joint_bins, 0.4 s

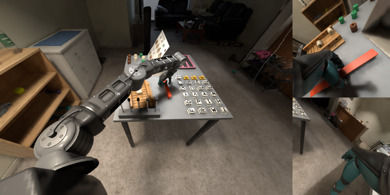R joints 22 114 -15 133 88 -52 43, 433 -365 162, 0 0 -100, 100 0 0, 96, tips 15 -12 123, 21 106 124, 4 106 125, -13 107 122. L joints 93 38 -109 31 95 -103 150, 612 541 32, 24 -9 -97, 90 -34 26, 44, tips 15 -17 124, 24 -76 125, 6 -76 125, -10 -40 66. Torso joints 228. Base. Head 63 49. Camera 195 70 560, 30 59 -75, 89 -45 0

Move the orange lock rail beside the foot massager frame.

128 128 128 128 128 128 128 255 128 128 128 128 128 128 128 128 128 128 128 128 128 128 128 128 128 128 128 86 128 124 128 128 133 128 128 133 128 128 129 128 128 128 128 128 128 128
